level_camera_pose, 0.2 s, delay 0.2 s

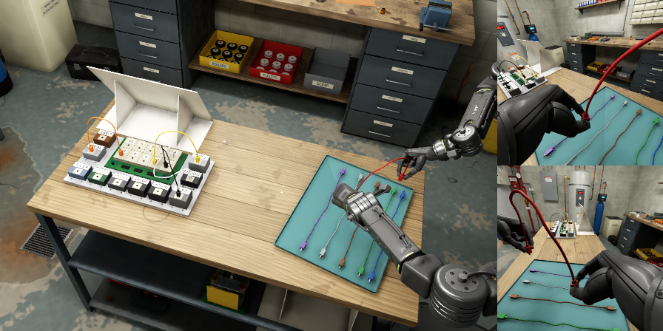R 514 988 875, -41 80 -43, -74 -1 68, 1, tips 13 29 104, 15 48 105, 5 38 53, -8 36 47, -18 35 43. L 346 996 785, 45 82 36, 66 -3 -75, 1, tips 13 -31 104, 15 -50 106, 6 -38 53, -8 -36 47, -18 -35 43. Base. Camera 1214, 3 74 67, 100 -5 0
R628747469459580457426499568001t500500500i500500500m500500500r500500500l500500500 L587749446545582536566497425001t500500500i500500500m500500500r500500500l500500500 B500500500

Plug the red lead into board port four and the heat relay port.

R630738461451574455432500573000t504514495i501486494m500500501l501500501 L589738451556575536554500416000t504489496i500511496l501500501
